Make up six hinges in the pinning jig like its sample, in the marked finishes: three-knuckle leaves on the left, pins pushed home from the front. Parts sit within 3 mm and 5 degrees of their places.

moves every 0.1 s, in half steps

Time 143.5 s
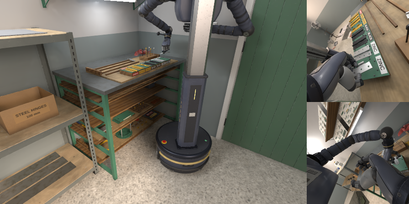C528 R576520638439491421421501561045t515517624i521577625m504577625r488578622l473580609e688526614 L532586673508600504541494591011t517472607i518437609m506455563r490457556l478458551e482495661

L510540501502544531500
L509542502503532524500
L506540502502518513500
L502524501500508506500
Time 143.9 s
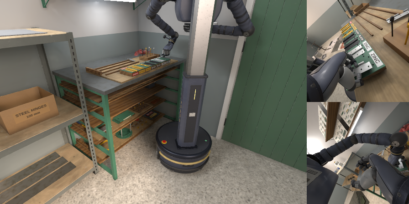C528 R576520638439491421421501561045t515517624i521577625m504577625r488578622l473580609e688526614 L533595674493600505560500580011t517472607i518437609m506455563r490457556l478458551e497500665

hold
L498500499
hold
hold
hold
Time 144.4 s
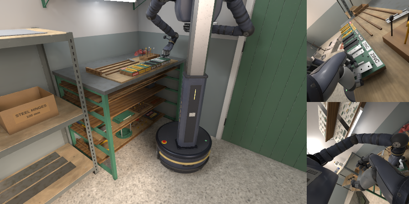C528 R576520638439491421421501561045t515517624i521577625m504577625r488578622l473580609e688526614 L533596674493600505560500580011t517472607i518437609m506455563r490457556l478458551e498501665

L500506497506498511500
L500512494511498518500
L501512496508498512500
L500510500
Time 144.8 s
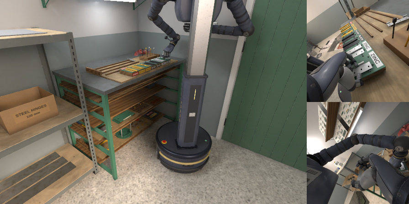C528 R576520638439491421421501561045t515517624i521577625m504577625r488578622l473580609e688526614 L533598674484598510559501581011t517472607i518437609m506455563r490457556l478458551e502503665

L499508502499500502500
L500504503
L500500503
L500500503
